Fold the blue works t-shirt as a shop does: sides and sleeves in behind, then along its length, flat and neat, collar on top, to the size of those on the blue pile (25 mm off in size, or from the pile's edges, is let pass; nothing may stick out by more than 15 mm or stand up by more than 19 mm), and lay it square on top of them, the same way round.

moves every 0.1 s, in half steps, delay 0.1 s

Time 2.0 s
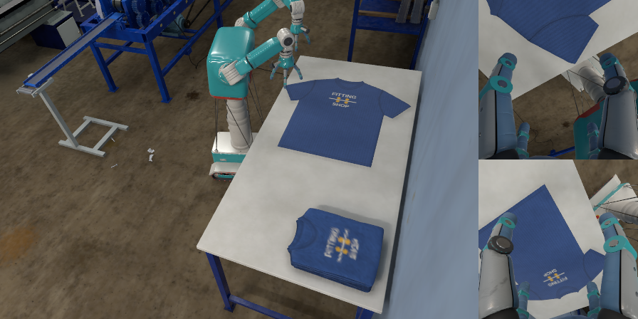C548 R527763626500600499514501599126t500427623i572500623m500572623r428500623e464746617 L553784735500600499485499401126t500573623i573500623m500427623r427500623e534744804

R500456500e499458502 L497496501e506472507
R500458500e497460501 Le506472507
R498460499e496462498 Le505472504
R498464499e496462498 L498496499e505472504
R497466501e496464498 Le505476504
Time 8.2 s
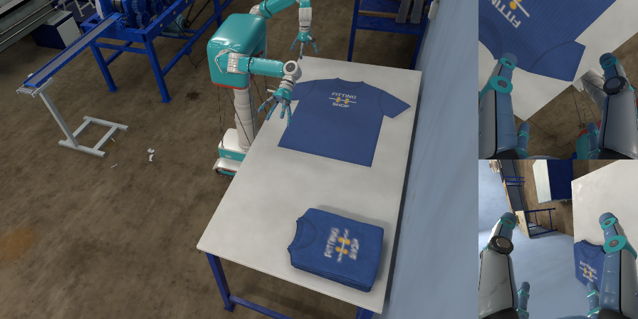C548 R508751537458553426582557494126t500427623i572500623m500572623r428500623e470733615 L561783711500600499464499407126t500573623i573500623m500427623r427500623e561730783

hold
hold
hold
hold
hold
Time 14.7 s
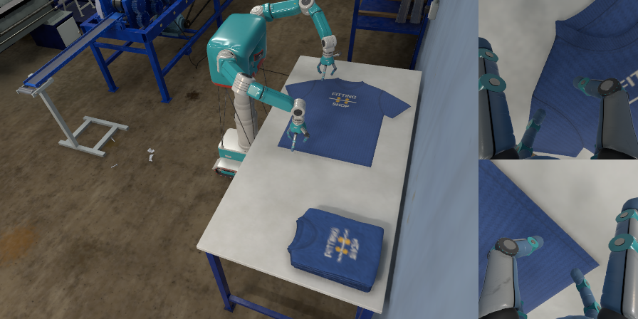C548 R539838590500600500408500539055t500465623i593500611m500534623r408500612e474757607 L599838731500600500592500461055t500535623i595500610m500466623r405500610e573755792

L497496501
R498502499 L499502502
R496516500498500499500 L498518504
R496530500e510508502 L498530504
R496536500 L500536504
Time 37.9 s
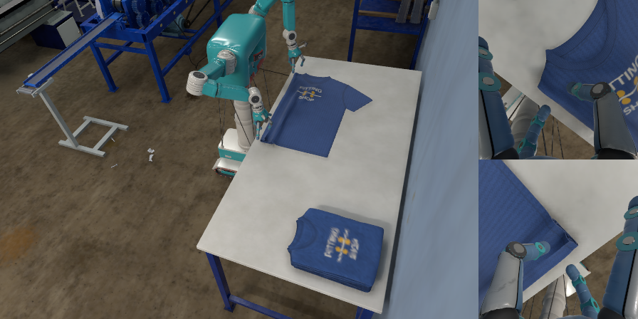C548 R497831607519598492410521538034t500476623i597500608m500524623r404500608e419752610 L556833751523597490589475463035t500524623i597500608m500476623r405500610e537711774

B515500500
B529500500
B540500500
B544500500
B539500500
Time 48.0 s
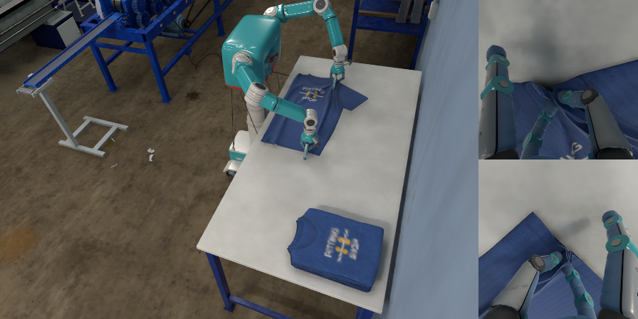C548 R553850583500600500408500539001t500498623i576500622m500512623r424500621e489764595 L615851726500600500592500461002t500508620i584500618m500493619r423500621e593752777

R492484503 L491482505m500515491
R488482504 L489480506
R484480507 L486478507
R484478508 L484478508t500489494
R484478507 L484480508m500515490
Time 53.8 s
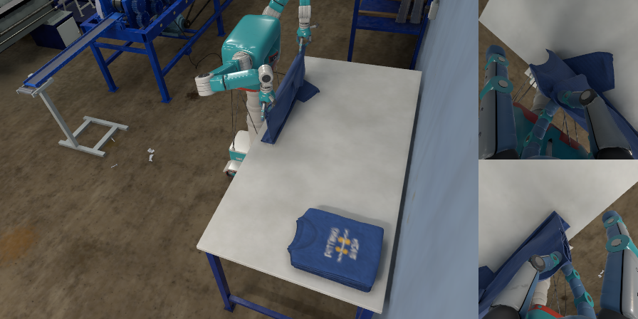C548 R502797605500600500408500539001t500498623i576500622m500512623r425500622e430752607 L564797747499600500592501461001t500508621i585500618m500493620r425500622e565707809

hold
hold
hold
hold
hold
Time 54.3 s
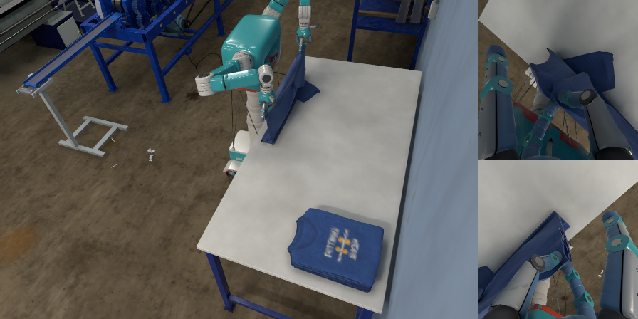C548 R502797605499600500408500539001t500498623i576500622m500512623r425500622e430752607 L564797747499600500592501461001t500508621i585500618m500493620r425500622e565707809

hold
hold
hold
hold
hold
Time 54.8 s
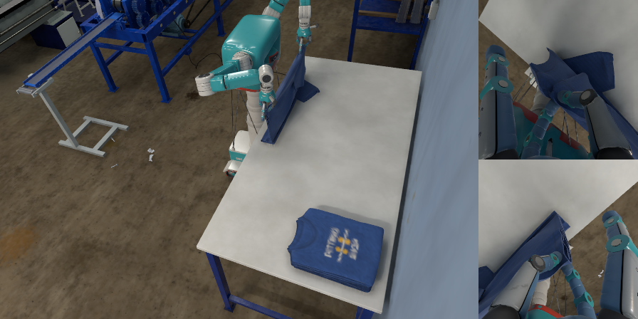C548 R502797605499600500408500539001t500498623i576500622m500512623r425500622e430752607 L564797747499600500592501462001t500508621i585500618m500493620r425500622e565707809

hold
hold
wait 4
R495488502501498498500 L497490503
R490482503 L491484505
R490480504 L489482506499500497500
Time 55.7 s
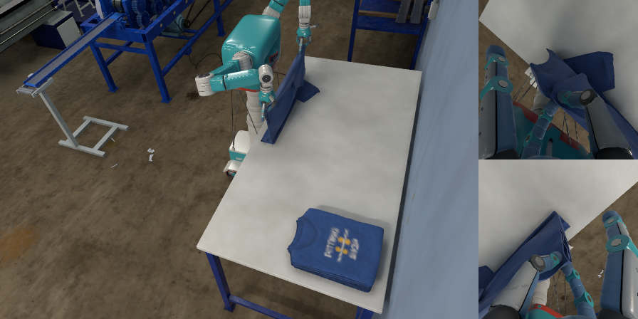C548 R502796605500600500408500538001t500498623i576500622m500512623r425500622e430753607 L564796747499600500592501462001t500508621i585500618m500493620r425500622e565707810

R490482503 L490482504
R490482503 L491482505
R492484503 L491484505
R500494500 L499496502
R508506497 L508508497
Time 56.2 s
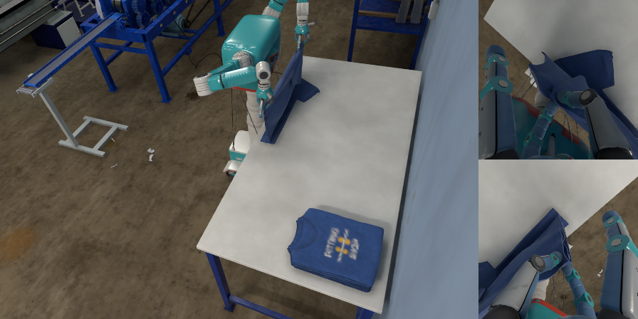C548 R499792606500600500408500538001t500498623i576500622m500512623r425500622e428753608 L562793748500600500592500462001t500508621i585500618m500493620r425500622e563705813

R511512494 L513512495
R513512495 L513512495
R511512494 L512512496
R513510495 L513510495
R513510495 L514510493e503502486
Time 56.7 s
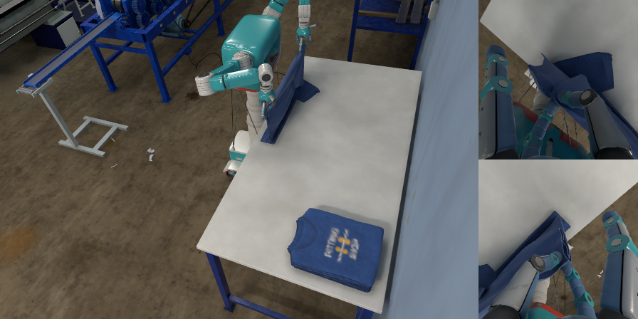C548 R502795604500600500408500538001t500498623i576500622m500512623r425500622e430752607 L565796747500600500592500461001t500508621i585500618m500493620r425500622e565707810

R513510495 L513510495
R513510495 L513508495
R513510495 L515510495
R514510493 L515510495
R514510493 L513510495
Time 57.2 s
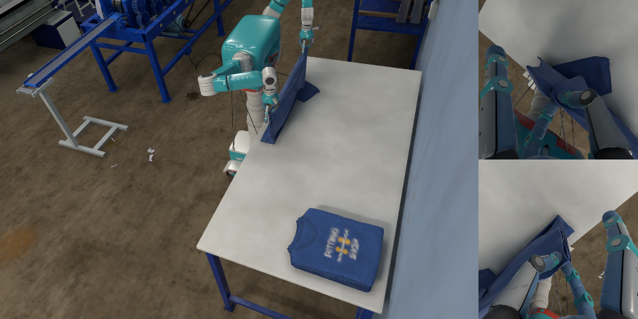C548 R506799603500600500408500538001t500498623i576500622m500512623r425500622e434751605 L569800745500600500592500462001t500508621i585500618m500493620r425500622e567708807

R516512493 L514512493
R516514493 L516514493
R516514493501500503500 L518514492501500503500
R518514492 L518514492
R518514492 L518514492501500503500
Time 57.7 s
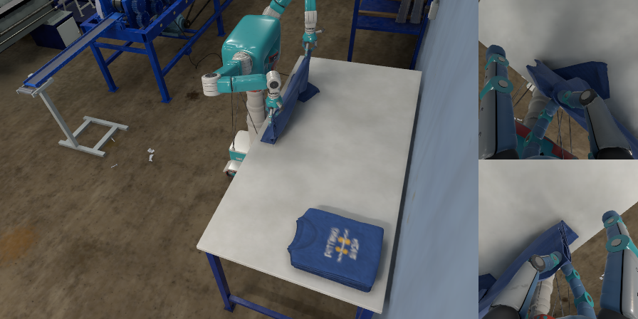C548 R511804601499600501408499538001t500498623i576500622m500512623r425500622e439750603 L573804743499600500592501462001t500508621i585500618m500493620r425500622e571711803

R516514493499500502500 L517514494
R516514493501500503500 L516514493499500502500
R518516492501500503500 L516514492
R518516492 L518514492501500503500
R516514492499500502500 L517514494
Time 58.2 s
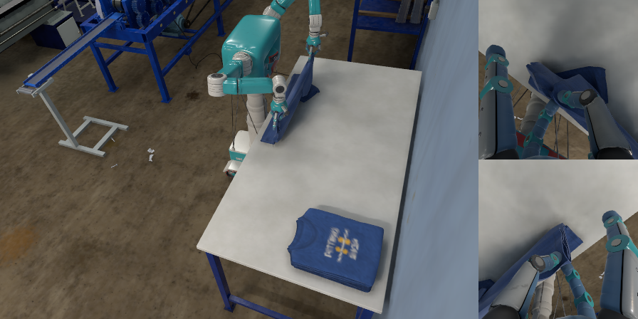C548 R516809599497600502408497538001t500498623i576500622m500512623r425500622e445750601 L578809741497600501592503461001t500508621i585500618m500493620r425500622e575714800

R516514492501500503500 L517514494
R518514492 L516514492501502503500
R518514492501500503500 L516516492
R518516492500500504500 L518516492501500503500
R516516493502500505500 L520516493502498505500
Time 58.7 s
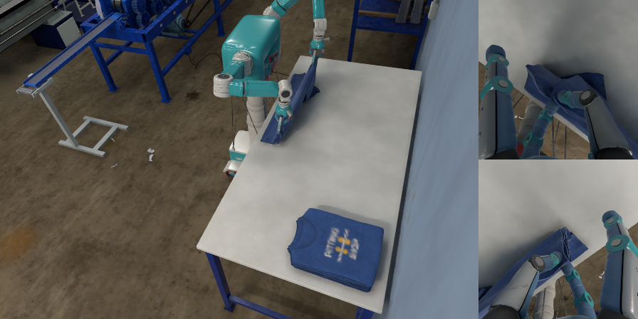C548 R522814596495600502408494538001t500498623i576500622m500512623r425500622e452750598 L583815739495600502592506461001t500508621i585500618m500493620r425500622e579719797

R516516493 L518516492502500505500
R518516492501500503500 L516516492502500505500
R519516490502500505500 L516516492
R518516492502500505500 L518516492501500503500
R518518492500500504500 L520516493502500505500
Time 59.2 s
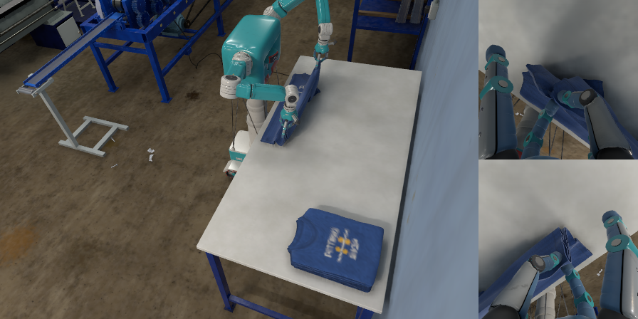C548 R527819594490599505408489538001t500498623i576500622m500512623r425500622e461751596 L589820737490599504592511462001t500508621i585500618m500493620r425500622e584725793

R518518492500500504500e534500497 L518516492502500505500
R516516492500500504500 L518516492500500504500
R516514492501500503500 L518516492500500504500
R518516492503500503500 L517518494503500503500
R518516492502500505500 L516516492503500503500
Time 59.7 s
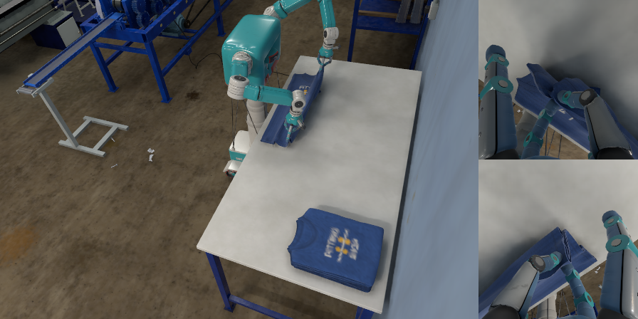C548 R532825592486599506409485538001t500498623i576500622m500512623r425500622e469752595 L594826735485599506591516462001t500508621i585500618m500493620r425500622e588732790

R516518492502500505500 L516516492502500505500
R518516492500500504500 L518516492500500504500
R518516492500500504500 L518516492500500504500
R516518492502500505500 L518516492502500505500
R516518492501500507500 L518518492504500506500
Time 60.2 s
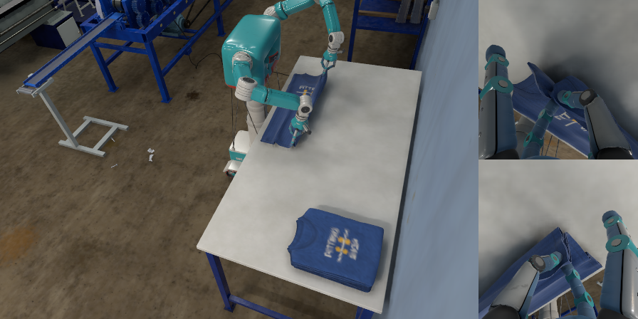C548 R537830590481598508409480537001t500498623i576500622m500512624r425500622e479755595 L599831732481598507590520462001t500508621i585500618m500493620r425500622e591739786

R517516494501500507500 L516518492503500508500
R517516494503500508500 L517518494503500508500
R516518492503500508500 L518516492501500507500
R516518492503500508500 L516516492501500507500
R518518492501500507500 L516518493504500506500
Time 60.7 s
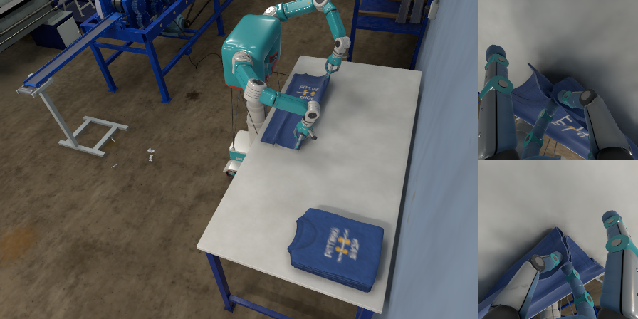C548 R542836588474596511411472537001t500498623i576500622m500512624r425500622e489760596 L605837730474596510589528463001t500508621i585500618m500493620r425500622e593748782

R518518492502500505500 L518518492504500506500
R516518492503500508500 L518518492503500508500
R516516493503500508500 L516518493501500507500
R510508497 L509510495
hold
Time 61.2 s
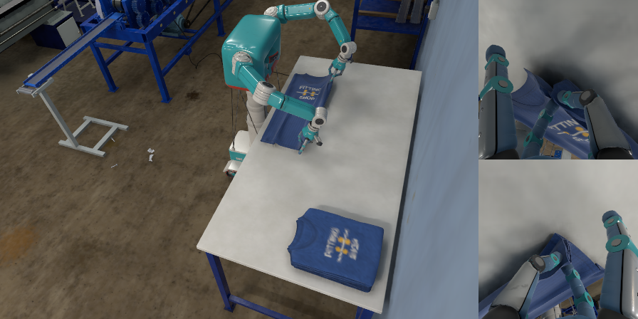C548 R547842586467594514414465536001t500498623i576500622m500512624r425500622e499766598 L609843728467594513586535464001t500508621i585500618m500493620r425500622e594758776

R497498501 L497496501t500489493
hold
R500498500 L499498502502500501500
hold
hold
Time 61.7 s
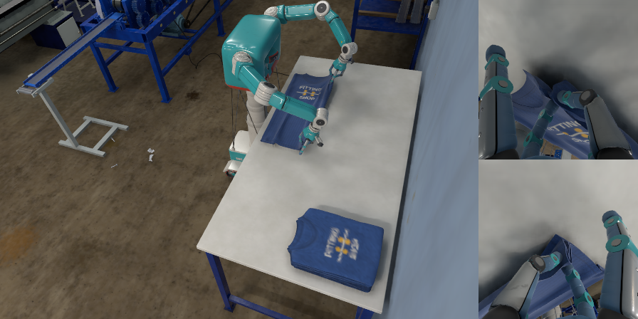C548 R548842586467593514414464536001t500498623i576500622m500512624r425500622e500767599 L610843728467593514586536464001t500508621i585500618m500493620r425500622e594759776

hold
hold
hold
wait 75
R503502499501500503500 L503502499501500503500
R506506496502500505500 L506506496502500505500
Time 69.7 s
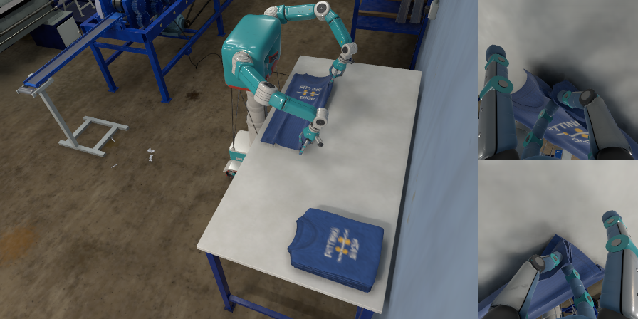C548 R548842585467593514414464536001t500498623i576500622m500512624r425500622e500767599 L610843728467593514586536464001t500508621i585500618m500493620r425500622e594759776

R509508495502500505500 L508508497502502505500
R506506496502500505500m500475484 L508506497502502505500
R506506496502500505500 L508506497502500505500
R509508495500500504500 L508506497502500505500
R509508495500500504500 L508508497504500506500
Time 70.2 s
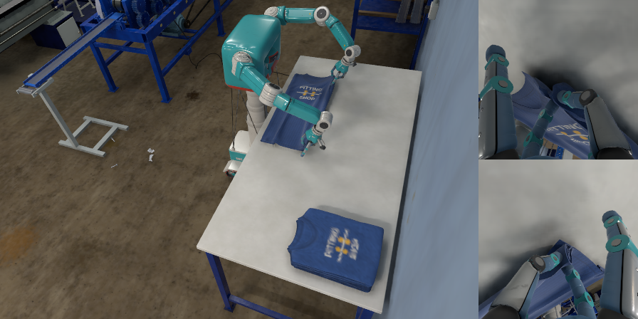C548 R550845584462591516416459535001t500498623i576500622m500512624r425500622e506771601 L612846727462591516584541465001t500508621i585500618m500493620r425500622e594765772

R506506496501500507500 L508508497504500506500
R506506496501500507500 L508508497502500505500
R509508495502500505500 L508510497502500505500
R509510495502500505500 L508510497502500505500
R508508497502500505500 L508510497502500505500
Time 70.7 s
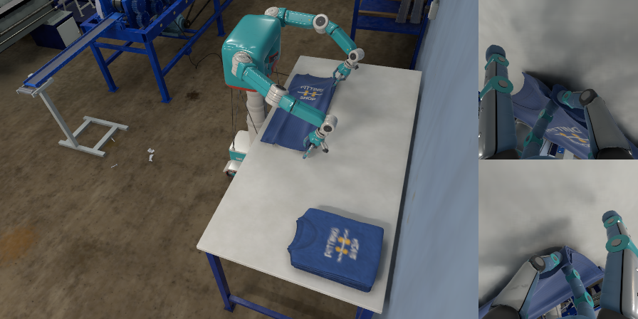C548 R553848583457589518418454534001t500498623i576500622m500512624r425500622e514777606 L615849726457588519581547466001t500508621i585500618m500493620r425500622e592774766

R504502500
R500498500499500502500
hold
hold
hold
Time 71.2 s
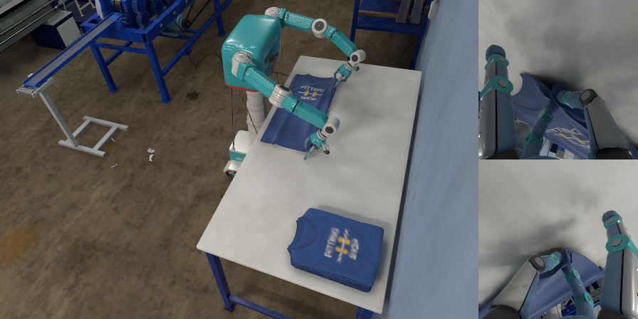C548 R554849582455587519419452534001t500498623i576500622m500512624r425500622e518781609 L615850726455587519580549466001t500508621i585500618m500493620r425500622e590779763

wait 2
R499496502m500476484 L500496500
R500494500501500498500t500507494i505500498m500484490r495500497 L500494500t500496497i503500498m500509494r494500497
R500492500t500490499i514500492m500500497r488500494 L500492500499500497500t500508501i507500494m500494500r486500492
R500492500t500479500i515500490m500512499r481500488 L500490500t500516502m500483502r485500491
R502492501499500497500t500478500i514500490m500515500r486500491 L500492500t500517502m500481503r489500493
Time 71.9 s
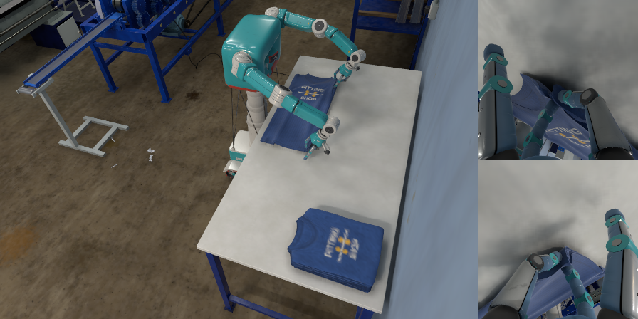C548 R554849582456588519419452534002t500496622i581500619m500511623r420500620e518780609 L616850726456588519581548466004t500510621i587500616m500493620r420500620e590778763

R502492501i509500493r492500494 L503492499499500497500m500486503r490500492
R503488499498500495500t500494500i505500497m500506501r495500496 L503488497498500495500t500504500i505500496
R505482498497500492500i503500498 L505480498495500491500
R505478498496500490500i502500499 L505478498496500490500
R505480498496500490500 L505480498496500490500
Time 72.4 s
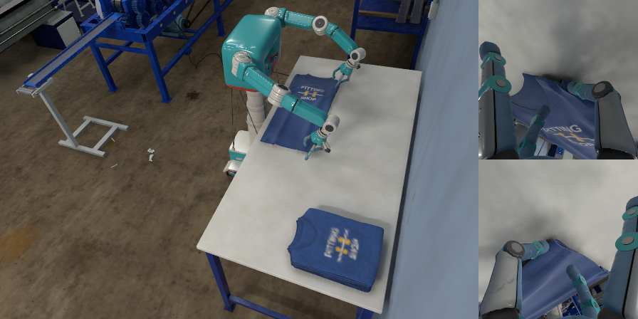C548 R555846582459590517417456535037t500474623i596500609m500525623r405500609e516777607 L617847725459590517583544465037t500526623i589500614m500475623r405500609e591774765

R505480498496500490500 L505480498496500490500i503500497
R507478499496500490500 L504478500496500490500i503500497
R502474501496500488500 L500474500495500487500t500500501
R497472501495500485500 L497470501493500484500i504500497
R495468502492500482500e456456480 L494468504493500484500e500440526
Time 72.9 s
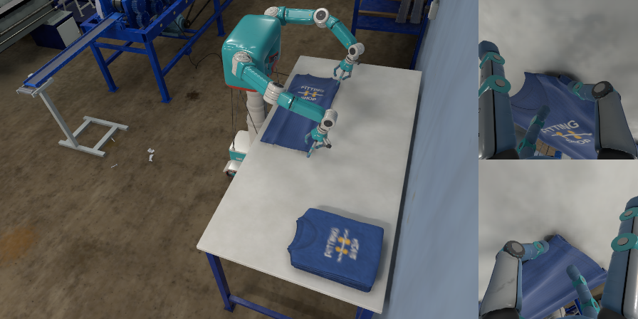C548 R557842581467594514414465536038t500474623i595500610m500525623r404500609e510771603 L619843724468594514586535464037t500525623i590500614m500475623r404500608e593765770

R494468504492500482500 L494468504492500484500i503500498
R494468504494500483500 L495468502492500484500i503500497
R495468502493500484500 L494470504493500484500i503500497
R495468502493500484500 L493470501493500484500
R495470502493500484500 L495470502493500484500
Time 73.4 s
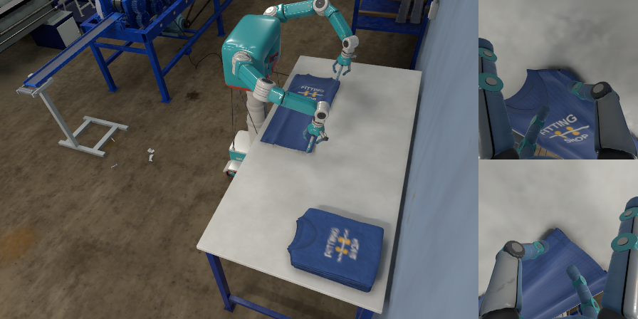C548 R557833582484599507409483538038t500474623i595500610m500525623r404500609e498760599 L618834724484599507591517462037t500525624i594500611m500475623r404500608e593750777

R496480500496500490500 L497480503496500490500
hold
hold
hold
R497496501 B500500499
